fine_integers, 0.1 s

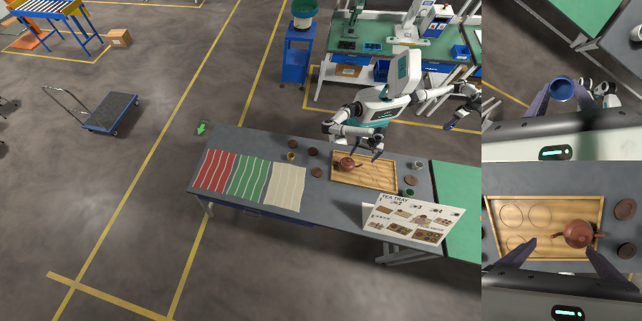R 419 -290 970, 0 0 -100, -57 -82 0, 128. L 314 401 978, 0 0 -100, 30 -95 0, 56. Base. Camera 1057 -1141 2284, -52 2 -85, 18 98 -8
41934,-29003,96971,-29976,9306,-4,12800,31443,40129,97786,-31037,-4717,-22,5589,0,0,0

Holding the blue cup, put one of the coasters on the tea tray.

41914,-29011,96979,-29976,9308,-2,12800,31422,40126,97810,-31038,-4717,-21,3975,839,0,0
